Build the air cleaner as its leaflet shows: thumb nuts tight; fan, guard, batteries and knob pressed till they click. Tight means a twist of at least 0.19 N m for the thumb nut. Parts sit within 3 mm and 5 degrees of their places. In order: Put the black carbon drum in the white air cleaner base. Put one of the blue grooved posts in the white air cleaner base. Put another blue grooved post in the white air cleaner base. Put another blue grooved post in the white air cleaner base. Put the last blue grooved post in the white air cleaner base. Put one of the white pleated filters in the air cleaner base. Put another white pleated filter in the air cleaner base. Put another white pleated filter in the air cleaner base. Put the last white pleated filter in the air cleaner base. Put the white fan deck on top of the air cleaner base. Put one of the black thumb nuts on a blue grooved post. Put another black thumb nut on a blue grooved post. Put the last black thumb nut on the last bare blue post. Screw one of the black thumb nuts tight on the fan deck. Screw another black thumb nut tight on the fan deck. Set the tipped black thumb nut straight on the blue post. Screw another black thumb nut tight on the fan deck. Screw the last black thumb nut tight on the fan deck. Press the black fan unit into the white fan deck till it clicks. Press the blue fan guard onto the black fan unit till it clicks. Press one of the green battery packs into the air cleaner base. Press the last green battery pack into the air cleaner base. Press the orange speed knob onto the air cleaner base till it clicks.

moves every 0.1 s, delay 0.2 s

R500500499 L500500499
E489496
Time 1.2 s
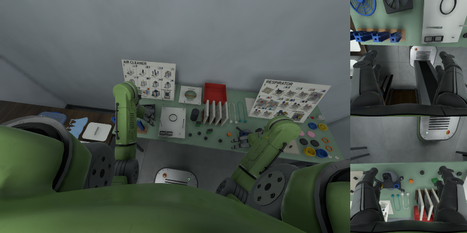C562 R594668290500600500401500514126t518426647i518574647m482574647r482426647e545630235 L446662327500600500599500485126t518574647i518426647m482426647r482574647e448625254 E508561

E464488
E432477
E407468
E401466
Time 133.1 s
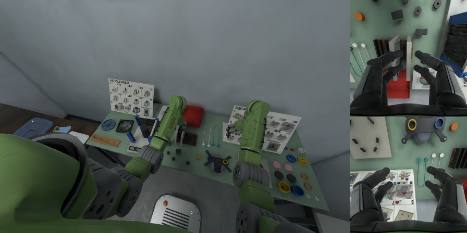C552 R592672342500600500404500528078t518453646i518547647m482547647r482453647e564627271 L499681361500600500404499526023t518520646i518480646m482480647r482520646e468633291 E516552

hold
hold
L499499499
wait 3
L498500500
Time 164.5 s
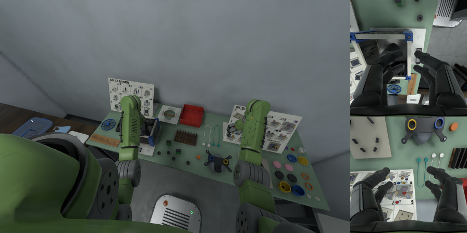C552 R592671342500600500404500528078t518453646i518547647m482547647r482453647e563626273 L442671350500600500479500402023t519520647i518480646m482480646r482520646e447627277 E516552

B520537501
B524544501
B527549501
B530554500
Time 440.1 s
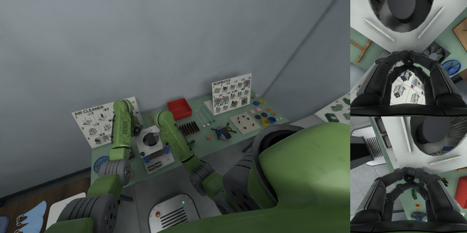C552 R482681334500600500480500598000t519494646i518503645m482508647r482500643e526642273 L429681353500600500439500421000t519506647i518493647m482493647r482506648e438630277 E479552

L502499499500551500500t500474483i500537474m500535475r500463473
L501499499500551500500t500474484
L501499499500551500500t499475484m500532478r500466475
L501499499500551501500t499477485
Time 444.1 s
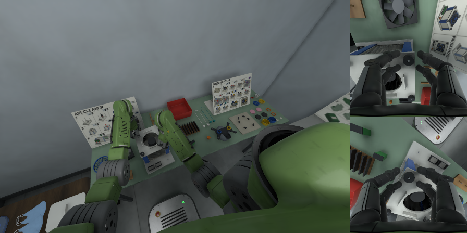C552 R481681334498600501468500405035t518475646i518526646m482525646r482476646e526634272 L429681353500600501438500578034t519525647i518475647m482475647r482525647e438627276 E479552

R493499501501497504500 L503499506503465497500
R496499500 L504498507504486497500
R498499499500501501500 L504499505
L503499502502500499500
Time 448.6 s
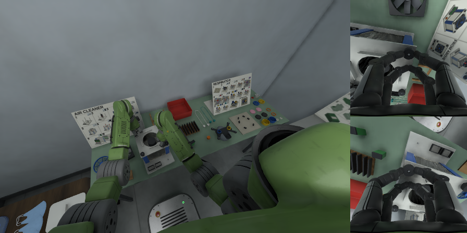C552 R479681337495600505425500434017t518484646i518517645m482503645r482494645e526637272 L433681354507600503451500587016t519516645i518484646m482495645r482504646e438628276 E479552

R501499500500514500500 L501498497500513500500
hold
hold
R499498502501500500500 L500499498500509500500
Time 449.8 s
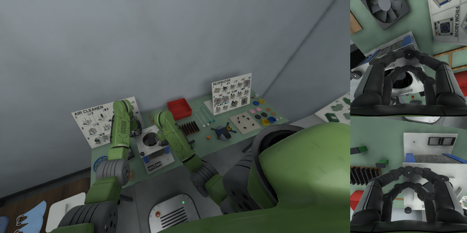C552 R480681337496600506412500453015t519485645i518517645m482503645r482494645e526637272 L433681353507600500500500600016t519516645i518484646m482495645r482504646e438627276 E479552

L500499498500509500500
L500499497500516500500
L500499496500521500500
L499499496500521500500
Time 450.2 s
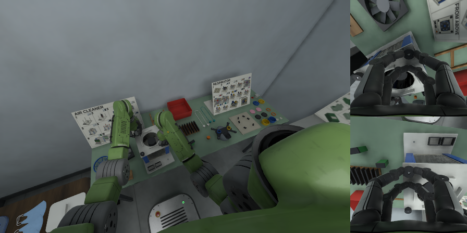C552 R480681337496600506412500453015t519485645i518517645m482503645r482494645e526637273 L433681352507600499512500599016t519516645i518484646m482495645r482504646e438626276 E479552

Rt499530483i501458473 L499499497500514500500i501543472
Ri501458473 Li501543472
Ri501458473 Li501543472
Ri502458473 Li501543472
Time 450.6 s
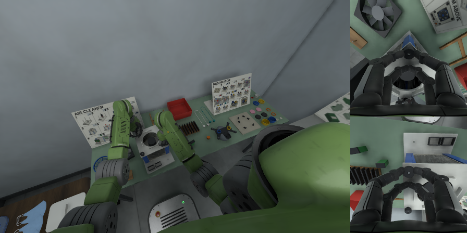C552 R480681337496600506412500453015t519485645i518517645m482503645r482494645e526637273 L433681351507600498530500595016t520516645i518484646m482495645r482504646e438626276 E479552

Ri502458473 L500499499500502500500i502543472
Ri502458473 L500499498500509500500i502543472
Ri502458473 L499499497500517500500i502543471
Ri502458473 L499499497501522500500i502543471
Ri502458473 L498499497501521500500i502543471
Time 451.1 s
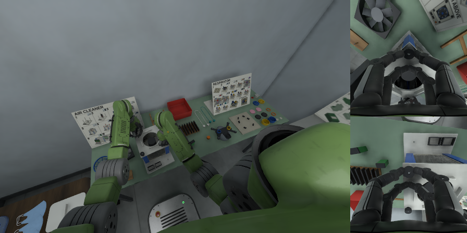C552 R480681337496600506412500453015t519485645i518517645m482503645r482494645e526637273 L433681351507600497540500592016t520516645i518484646m482495645r482504646e438625276 E479552

Ri502458473 L499499498500514501500i502543471
Ri502458473 L499499499i502543471
Ri502458473 L500499499500502500500i502543471
Ri502458473 Li502543471
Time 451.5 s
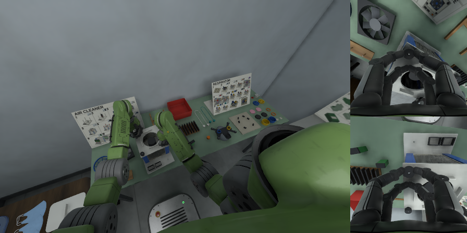C552 R480681338496600506412500453015t519485645i518517645m482503645r482494645e526637273 L432681350506600496557500582016t520516645i518484646m482495645r482504646e438625276 E479552

Ri502458473 L499499499500503500500i503543471
Ri502458473 L499499499500510500500i503543471
Ri502458473 L498499498500517500500i503543471
Ri502458473 L498499497500521500500i503543471
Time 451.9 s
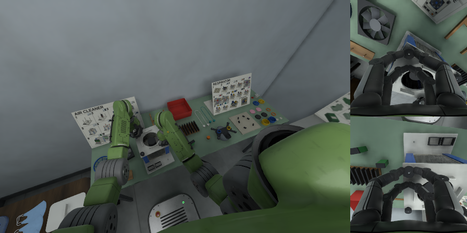C552 R480681337496600506412500453015t519486645i518517645m482503645r482494645e526637273 L432681350506600496560500580016t520516645i518484646m482495645r482504646e438625276 E479552

Ri502458473e499499502 L498499497501521500500i503543471e500502500
Ri502458473 L498499498501515500500i503543471
Ri502458473 L499499499i503543471
Ri502458473 Li503543471
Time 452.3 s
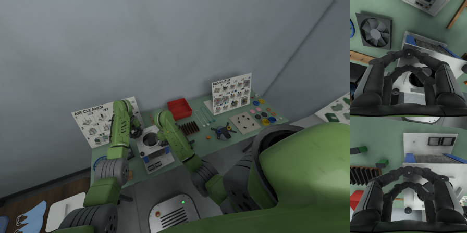C552 R480681338496600506412500453015t519485645i518517645m482503645r482494645e526637273 L431681349505600495578499563016t521516646i518484646m482495645r482504646e438625276 E479552

Ri502458473 Li504543471
Ri502458473 Li504543471
Ri503458473 Li504543471
Ri503458473 L499499500i504543471
Ri503458473 L499499501i504543471
Ri503458473 Lt497469483i504543471
Ri503458473 Li505543471
Ri503458473 Li505543471
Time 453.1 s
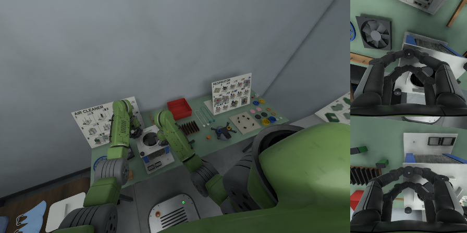C552 R480681338496600506412500453015t519485645i518516645m482503645r482494645e526637273 L431681349505600495578499562016t521516645i518484646m482495645r482504646e437625277 E479552

Ri503458473 Li505543471
Ri503458473 L499499500500507500500i505543471
Ri503458473 L498499499500514500500i505543471
Ri503458473 L499499497500520500500i505543471
Ri503458473 L500499495500522500500i505542472
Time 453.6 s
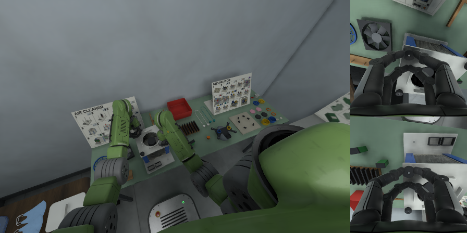C552 R480681337497600506412500453015t519485645i518517645m482503645r482494645e526637272 L430681350504600494585499552014t519516645i518485645m482495645r482504646e438624276 E479552

Ri503458473 L501499495500517500500i505541472
Ri503458473 L501499495500509500500i505541472
Ri503458473 Li505541472
Ri503458473 Li505541472
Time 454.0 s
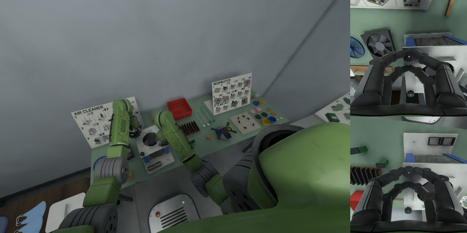C552 R480681337497600506412500453015t519485645i518517645m482503645r482494645e526637272 L430680349502600494593500536014t519515645i518485645m482495645r482504646e438623276 E479552

Ri503458473 Li506541472
Rt500516493i502476489m500477486r500523487 Lt499484493i503523489m500523487r500477487
Rt500501500i500499500m500499500r500501500 Lt500499500i500501500m500501500r500499500
Rt500499500i500501500m500501500r500499500 Lt500501500i500499500m500499500r500501500
R499499501t500499500i500501500m500501500r500499500 L502500496t499501500i500499500m500499500
Rt500499499i500501499m500501499r500499499 Lt499501499i500499499m500499499r500501499
Rt500499499i500501499m500502499r500498499 Lt499501499i500499499m500498499r500502499
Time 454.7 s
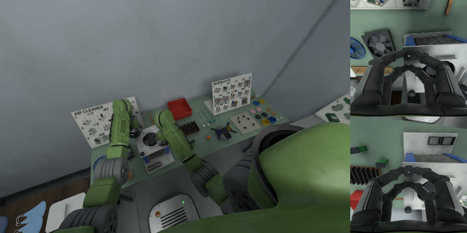C552 R480681337496600506412500453021t519483646i518519646m482505646r482492646e526637272 L430680349503600494594500535019t520518646i518483646m482493646r482507647e438623276 E479552

Rt499491500i500508500m500512500r500488500 Lt499508500i500492500m500488500r500512500
Rt499488501i500511501m500518501r500484501 Lt499512501i500489501m500483501r500517501
Rt499491501i500507501m500516501 Lt499508501i500492501r500515501
Rt500499500i500502500 Lt500501500i500498500
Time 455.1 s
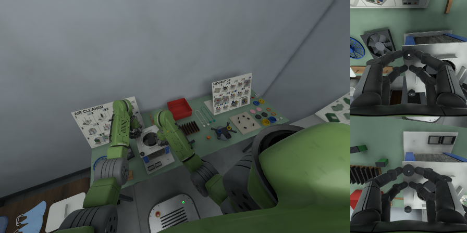C552 R480681338496600506412500453032t519476646i518524646m482512646r482485646e526637272 L430680349503600494594500535030t519524646i518478646m482486646r482513646e438624276 E479552

Rt500503500i500497500 Lt500497500i500502500
Rt500504500 Lt500496500m500498500
Rt500502500m500501500 Lt500498500m500499500
hold
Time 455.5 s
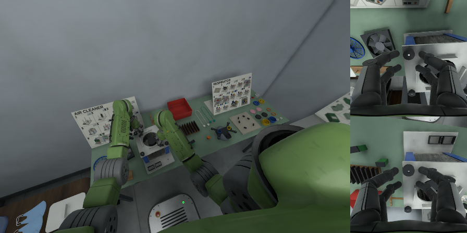C552 R480681338496600507412500453037t518474646i518527646m482525647r482475647e526637272 L430680349503600494594500535036t518526647i518474646m482475647r482525647e438624276 E479552

hold
hold
hold
L501499498
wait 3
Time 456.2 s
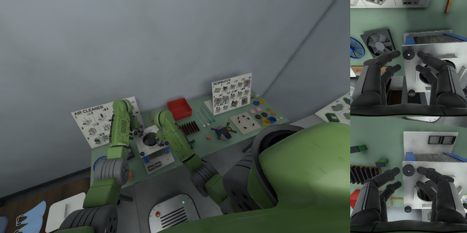C552 R480681338496600506412500453035t518474646i518525646m482525647r482475647e526637272 L430680348503600494594500535035t518526646i518475646m482475647r482525647e438624276 E479552

Ri500499500
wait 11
R500499500t500505500i500496500m500495500r500505500
hold
Rt500505500i500496500m500495500r500505500
Rt500505500i500496500m500495500r500505500
Rt500505500i500496500m500495500r500505500
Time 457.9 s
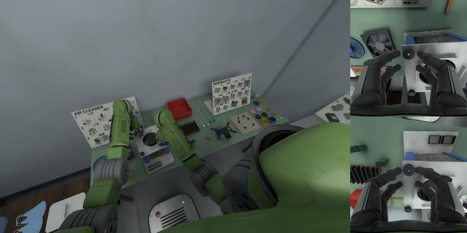C552 R480681338496600506412500453026t518479646i518521646m482521647r482479647e526637273 L430680348503600494594500535035t518526646i518475646m482475647r482525647e438624276 E479552

Rt500505500i500499500m500495500r500505500
Rt500499500i500501500m500495500r500505500
Rm500495500r500505500
Rm500495500r500505500
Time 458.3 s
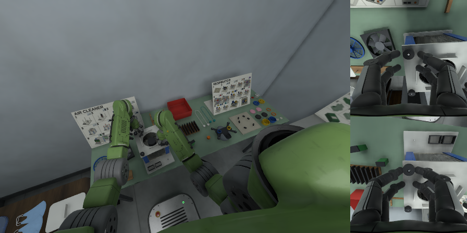C552 R480681338496600507412500453024t518481647i518521647m482514647r482486647e526637273 L430680348503600494594500535035t518526646i518475646m482475647r482525647e438624276 E479552

Rm500495500r500505500
Rm500494500r500505500
Rm500494500r500505500
Rt500501500i500499500m500499500r500501500
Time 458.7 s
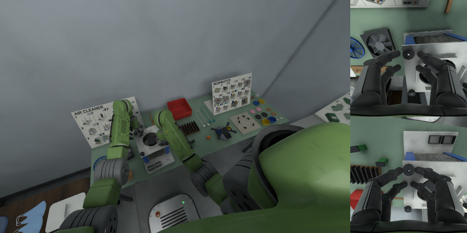C552 R480681338496600506412500453025t518481647i518521647m482509647r482491647e526637273 L430680348503600494594500535035t518526646i518475646m482475647r482525647e438624276 E479552

Rt500514495i500481493m500483491r500517491
Rt500526488i500465483m500467478r500533478
Rt500533481i500456472m500459467r500541467
R500499499
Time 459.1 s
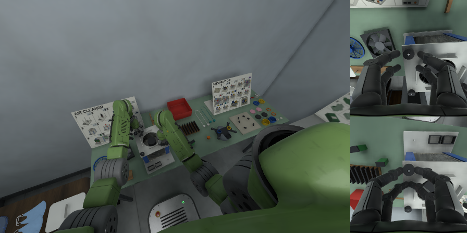C552 R480681338496600507412500453019t518483646i518519646m482505646r482495645e526637272 L430680348503600494594500535035t518526646i518475646m482475647r482525647e438624276 E479552

hold
Rr500539469
R501498498500501500500t501530483
R502499498500508500500
R503499499500516500500
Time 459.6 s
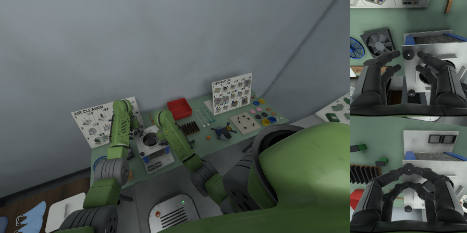C552 R480681338496600507412500453017t518485645i518518646m482505645r482495645e526637272 L430681348503600494594500535035t518526646i518475646m482475647r482525647e438624275 E479552

R503499499500521500500
R503498499500520500500t500528485i500460476m500463472r500537472
R501499499500513500500t500526486i500462478m500465474r500535474
R500499500t500529484i500459475m500462470r500538471
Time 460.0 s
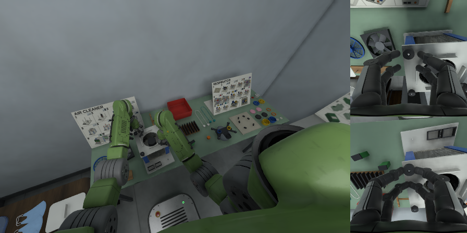C552 R481681339498600507404500474017t518485645i518517645m482505645r482495645e526638273 L430680348503600494594500535035t518526646i518475646m482475647r482525647e438624276 E479552

Rt501530483i500458473m500460468r500539469
hold
R500499499500501500500
R501499499500509500500
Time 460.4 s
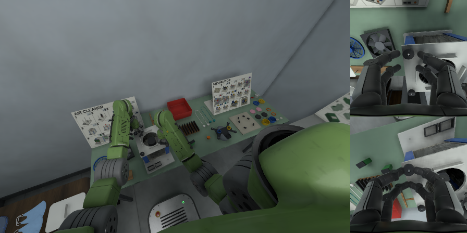C552 R481681339498600507402500481016t518485645i518517645m482505645r482495645e525638273 L430680348503600494594500535035t518526646i518475646m482475647r482525647e438624276 E479552

R502499499500517500500
R503499499500520500500
R503499499500520500500
R502499499500513500500
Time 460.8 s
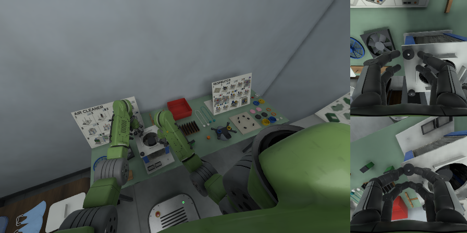C552 R482681339500600508400500499016t518485645i518517645m482505645r482495645e525638273 L430680348503600494594500535035t518526646i518475646m482475647r482525647e438624275 E479552

R501499499500506500500
hold
hold
R501499499500510500500e499496501
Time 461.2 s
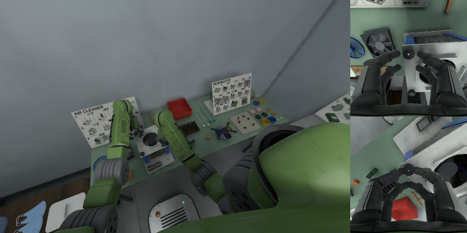C552 R483681339501600507400500510017t517485646i518517645m482505645r482495645e525638273 L430680348503600494594500535035t518526646i518475646m482475647r482525647e438624276 E479552

R503499498500518500500
R503499498500522500500
R503499498500521500500
R502499498500514500500
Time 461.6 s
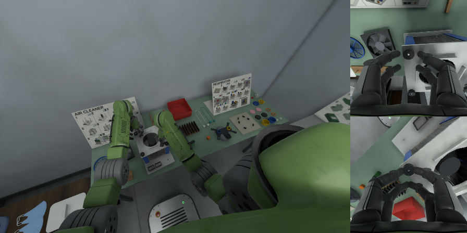C552 R484682339502600507405500532017t517485646i518517645m482505645r482495645e526639273 L430681348503600494594500535035t518526646i518475646m482475647r482525647e438624276 E479552

R500499496
Ri499460475
hold
Rt500523488i499468482m500468478r500532478 L499499497
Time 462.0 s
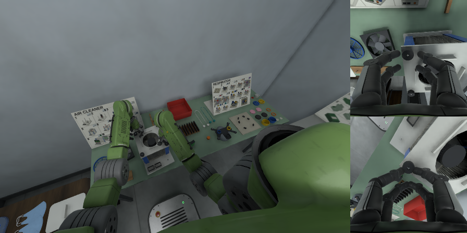C552 R484682338503600507408500540014t518486645i518515645m482505645r482495645e525639272 L430681348503600494594500535035t518526646i518475646m482475647r482525647e438624275 E479552

Rt500508497i500488496m500488494r500512494
Rt500499500i500500501m500501500r500499500
Ri500501500
Rt501499499i500501499m500501499r500499499
Rt501499499i500501499m500501499r500499499
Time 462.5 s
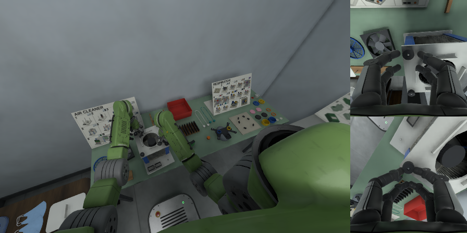C552 R484681338503600507408500540018t518483646i518517646m482507646r482494646e525639272 L430681348503600494594500535035t518526646i518475646m482475647r482525647e438624275 E479552

Rt500495500i500504500m500506500r500493500
Rt500489500i500511500m500517501r500483501
Rt500489500i500511500m500516501
Rt500496501i500506501r500489501
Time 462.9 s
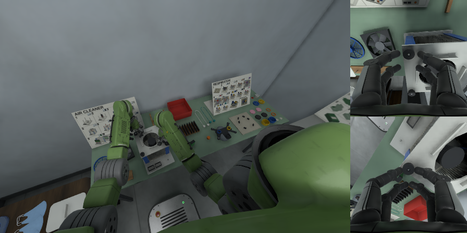C552 R484681338503600507408500540027t518479646i518521646m482511646r482489645e525639273 L430681348503600494594500535035t518526646i518475646m482475647r482525647e438624275 E479552

Rt500502501i500500501
Ri500496500m500502500
Rt500502500i500496500
Rt500501500r500499500
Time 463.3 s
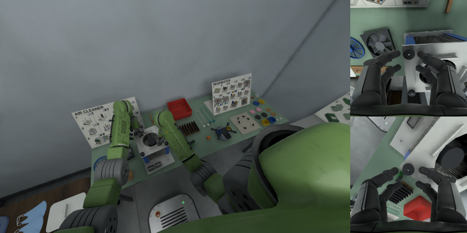C552 R484681338503600507408500540039t518473647i518528647m482525646r482476646e525639273 L430681348503600494594500535035t518526646i518475646m482475647r482525647e438624275 E479552

hold
L500497499
L500489499e499498502
L500482499e499496503
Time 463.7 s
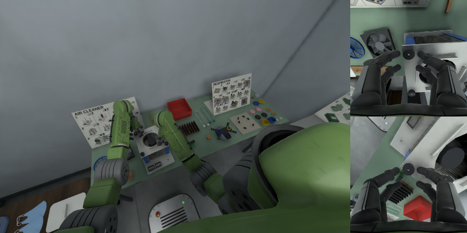C552 R484681338503600507408500540035t518474647i518525646m482525646r482475646e525639273 L430681348503600494594500535035t518526646i518475646m482475647r482525647e438624276 E479552

L501486499e499497503
L501493499
hold
L500499499
